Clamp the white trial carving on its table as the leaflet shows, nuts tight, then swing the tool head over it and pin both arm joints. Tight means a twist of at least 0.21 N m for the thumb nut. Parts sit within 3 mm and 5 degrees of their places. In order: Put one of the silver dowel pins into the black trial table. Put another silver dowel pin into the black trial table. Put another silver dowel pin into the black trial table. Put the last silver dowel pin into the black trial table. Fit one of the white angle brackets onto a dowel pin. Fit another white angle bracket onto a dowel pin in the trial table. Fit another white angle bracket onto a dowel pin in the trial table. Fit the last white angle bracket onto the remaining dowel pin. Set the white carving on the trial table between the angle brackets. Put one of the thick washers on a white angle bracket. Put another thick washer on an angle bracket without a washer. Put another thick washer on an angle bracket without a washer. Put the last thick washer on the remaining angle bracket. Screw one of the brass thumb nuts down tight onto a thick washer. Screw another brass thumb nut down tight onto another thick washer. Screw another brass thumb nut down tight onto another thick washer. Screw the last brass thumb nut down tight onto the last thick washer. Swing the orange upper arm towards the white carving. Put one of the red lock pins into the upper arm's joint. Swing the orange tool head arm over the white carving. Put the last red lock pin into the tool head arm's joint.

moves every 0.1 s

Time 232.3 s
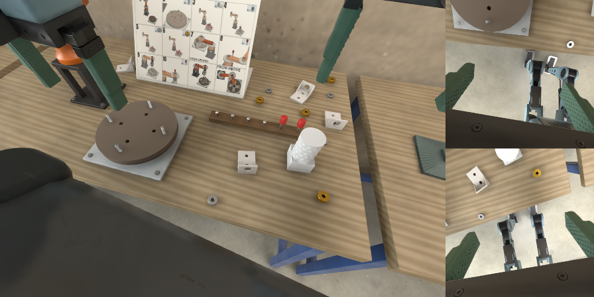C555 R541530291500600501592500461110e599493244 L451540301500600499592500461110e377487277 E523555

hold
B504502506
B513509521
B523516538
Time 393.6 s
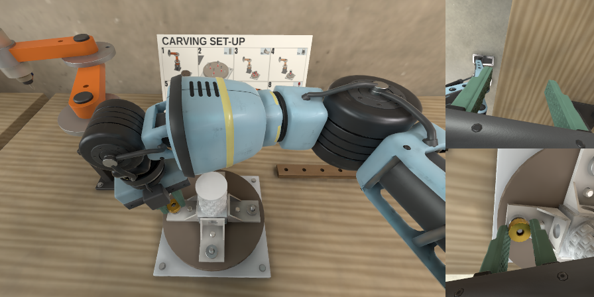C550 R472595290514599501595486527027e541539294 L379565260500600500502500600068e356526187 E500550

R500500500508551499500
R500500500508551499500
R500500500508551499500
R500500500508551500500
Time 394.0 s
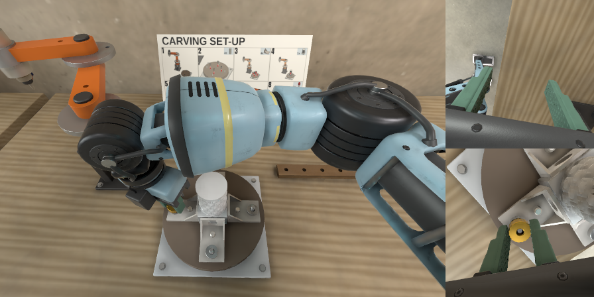C550 R472595290515599501586487450026e541539294 L379565260500600500502500600068e356526187 E500550

R500500500507551500500
R500500500507551500500e499497500
R500500500507551500500
R499500500508551500500
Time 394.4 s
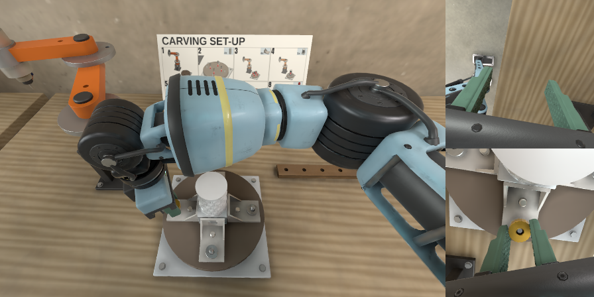C550 R472595290515599500526496404026e541539294 L379565260500600500502500600068e356526187 E500550

R499501501508551500500
R499501501508550500500
R499500501508551500500
R499500501508551500500
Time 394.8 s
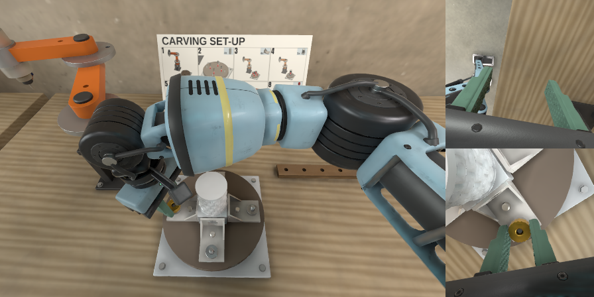C550 R472595290515599499451506413026e541539294 L379565260500600500502500600068e356526187 E500550

R500500501509551499500
R500500501509551499500
R500500501508551499500
R500500501508551499500
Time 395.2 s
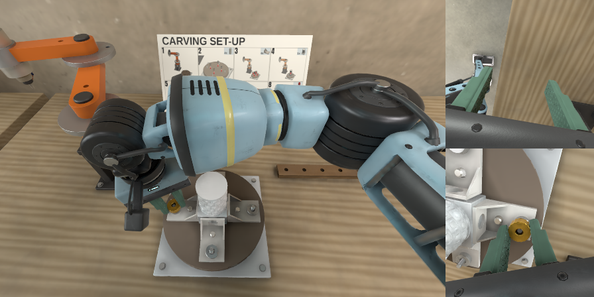C550 R472595290514599499405513473026e542539294 L379565260500600500502500600068e356526187 E500550

R500500501508551499500e498494500
R500500501508551499500
R500500501508551499500
R500500501508551499500
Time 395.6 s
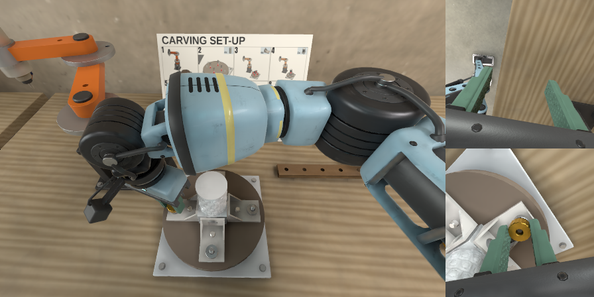C550 R472595290514599500414512549026e542537294 L379564259500600500502500600068e356526187 E500550

R500500501508551499500
R500500501507548500500
R500500501504530500500
hold
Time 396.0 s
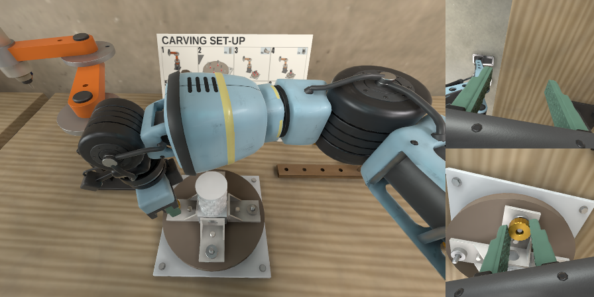C550 R472595290514599501461505592026e541536294 L379565259500600500502500600068e356526187 E500550

hold
hold
R500500501500500500511
hold
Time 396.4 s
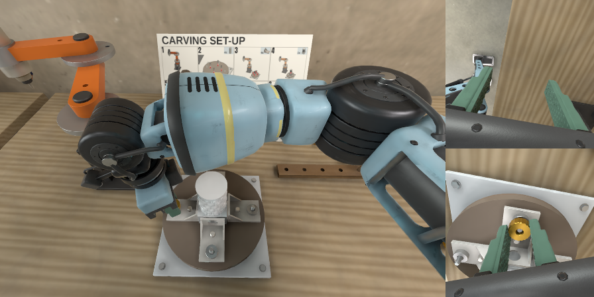C550 R472594290514599500462505592032e541536294 L379565259500600500502500600068e356526187 E500550

hold
hold
R500500499498488500500
R500500500496467500500
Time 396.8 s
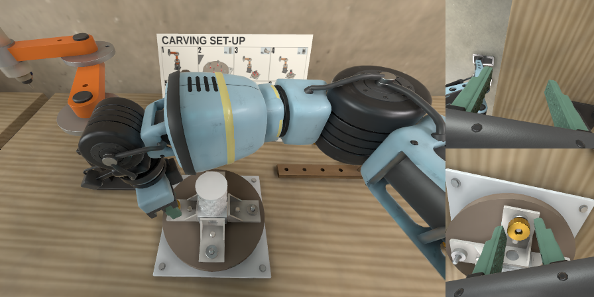C550 R472594290514599500456506589037e541537294 L379565259500600500502500600068e356526187 E500550

R500500500494453500500
R500500499493450500500
R500500500492449500500
R500500500492449500500
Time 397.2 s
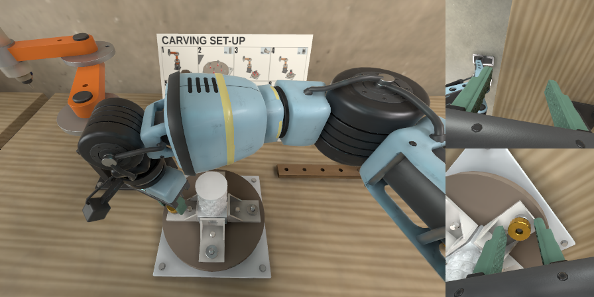C550 R472594290514599500407513535037e541537294 L379565259500600500502500600068e356526187 E500550

R500500500493449500500
R500500500493449500500
R500500500493449500500
R500501500492449500500
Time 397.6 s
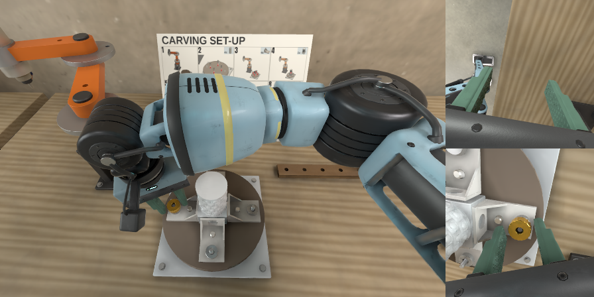C550 R472594290515599500410514459037e541538294 L379565259500600500502500600068e356526187 E500550

R500501500492450500500
R500500500493450500500
R500499500493449501500
R500500500493449500500
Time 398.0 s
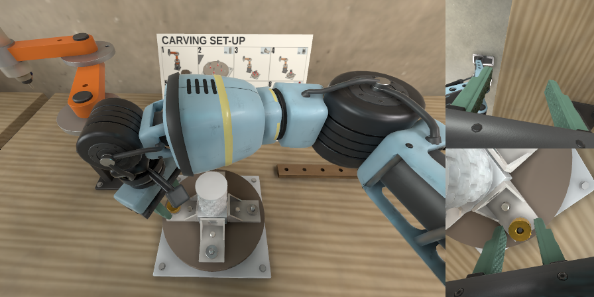C550 R472594290515599500465506406037e541538294 L379565259500600500502500600068e356526187 E500550

R500500500493449500500
R500500500492449500500
R500500500492449500500
R500500500493449500500
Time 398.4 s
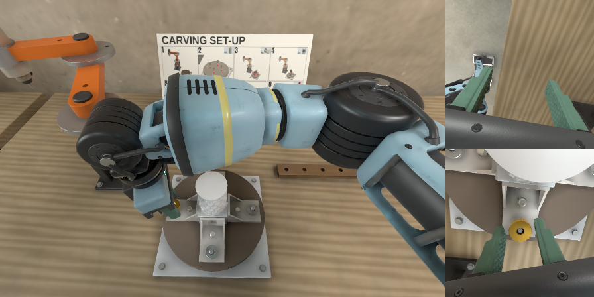C550 R472595290515599500541494409037e541538294 L379565259500600500502500600068e356526187 E500550

R500500500493449500500
R500500500492449500500
R500500500492450500500
R500500501493450500500
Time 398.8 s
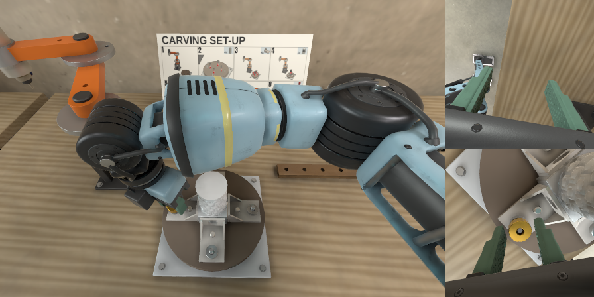C550 R472595290515599501592486465037e541539294 L379565259500600500502500600068e356526187 E500550

R500500500493449500500
R500500500492449500500
R500500500494460500500
R500500500497481500500
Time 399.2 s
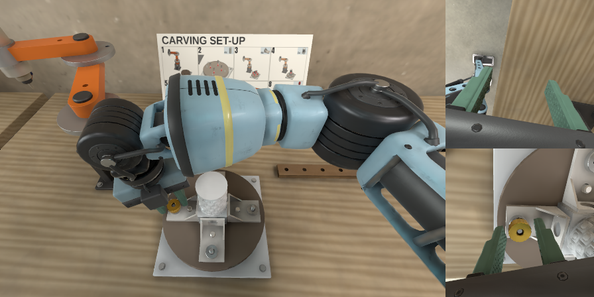C550 R472595290515599501593486535037e541539294 L379565259500600500502500600068e356526187 E500550

hold
hold
R500500500500500500464
hold
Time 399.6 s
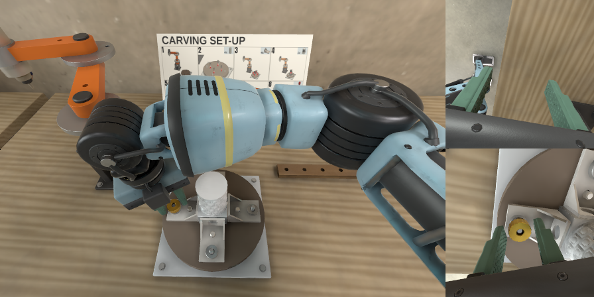C550 R472595290515599501591486539029e541539294 L379565259500600500502500600068e356526187 E500550

hold
hold
R500500500501504500500
R500500500503522500500
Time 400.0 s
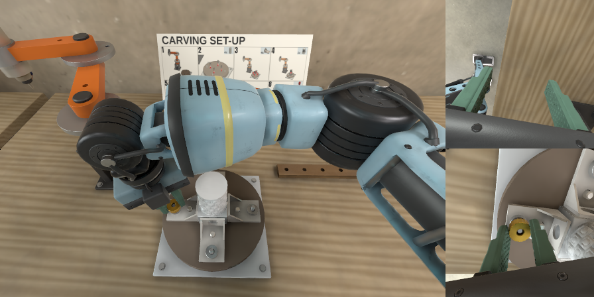C550 R472595290514599501592486537026e541539294 L379565259500600500502500600068e356526187 E500550

R500500500506541500500
R500500500508549499500
R500500500508550499500
R500500500507550500500
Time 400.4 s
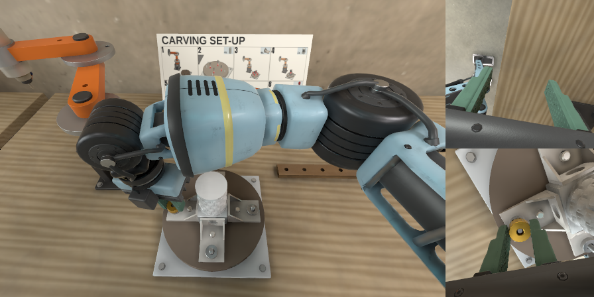C550 R472594290515599501594486469026e541539294 L379565259500600500502500600068e356526187 E500550

R500500500507550500500
R500500500507550500500
R500500500507550499500
R499500500507550500500
